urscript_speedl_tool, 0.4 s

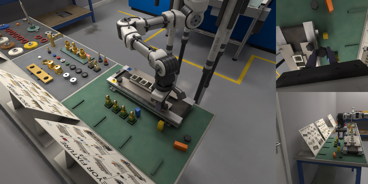R 100 570 451, 0 100 0, -54 0 -84, 32. Base. Camera 715, 0 73 69, 100 0 0

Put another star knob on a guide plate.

speedl(in_tool([-0.111, -0.099, -0.006, 0.00, 0.00, -0.71]), a=5)
rq_move(255)
set_base([0.000, 0.000, 0.000])
